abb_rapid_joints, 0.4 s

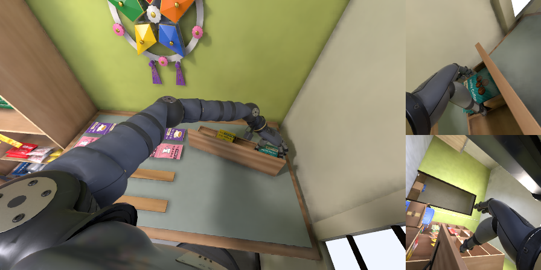R joints -1 14 -87 86 128 -44 155, -10 203 -26, 7 100 0, -94 7 33, 96, tips 15 -12 123, 21 106 124, 4 106 125, -13 107 122, -28 104 102. L joints 76 13 -96 60 121 -45 -60, 589 -64 52, 1 -13 -99, -4 99 -13, 96, tips 15 9 124, 21 -102 125, 4 -102 125, -13 -103 122, -28 -101 104. Torso joints 734. Base. Head 26 49. Camera 121 34 603, 60 29 -75, 44 -90 0
T_ROB_R: MoveAbsJ [-0.9,14.3,-87.2,86.5,128.2,-44.3,155.1], vmax, fine, tool0;
T_ROB_R: g_MoveTo 96.0;
T_ROB_R: Set_thumb [15.0,-12.0,123.1];
T_ROB_R: Set_index [21.1,105.7,124.2];
T_ROB_R: Set_middle [4.0,106.2,125.3];
T_ROB_R: Set_ring [-12.5,106.7,121.6];
T_ROB_R: Set_little [-28.2,104.4,102.2];
T_ROB_L: MoveAbsJ [76.1,12.6,-96.3,59.8,121.3,-44.6,-59.5], vmax, fine, tool0;
T_ROB_L: g_MoveTo 96.0;
T_ROB_L: Set_thumb [15.2,9.1,124.0];
T_ROB_L: Set_index [20.6,-101.7,125.2];
T_ROB_L: Set_middle [4.0,-102.4,125.3];
T_ROB_L: Set_ring [-12.9,-103.1,121.7];
T_ROB_L: Set_little [-27.8,-101.1,104.1];
Set_torso [733.9];
Set_base [0.0,0.0,0.0];
Set_head [25.8,48.6];

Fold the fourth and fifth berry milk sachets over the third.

T_ROB_R: MoveAbsJ [-0.9,14.3,-87.2,86.3,128.2,-44.4,155.0], vmax, fine, tool0;
T_ROB_R: Set_thumb [14.9,-11.9,123.1];
T_ROB_R: Set_index [21.1,105.6,124.3];
T_ROB_R: Set_middle [3.9,106.2,125.3];
T_ROB_R: Set_ring [-12.6,106.7,121.6];
T_ROB_R: Set_little [-28.2,104.3,102.2];
T_ROB_L: MoveAbsJ [79.2,13.9,-96.4,62.8,121.2,-45.5,-56.4], vmax, fine, tool0;
T_ROB_L: g_MoveTo 95.5;
T_ROB_L: Set_thumb [15.2,11.1,123.0];
T_ROB_L: Set_index [20.6,-104.7,124.3];
T_ROB_L: Set_middle [4.0,-105.4,125.3];
T_ROB_L: Set_ring [-12.9,-106.1,121.7];
T_ROB_L: Set_little [-27.8,-104.1,102.1];
Set_base [0.1,0.0,0.0];
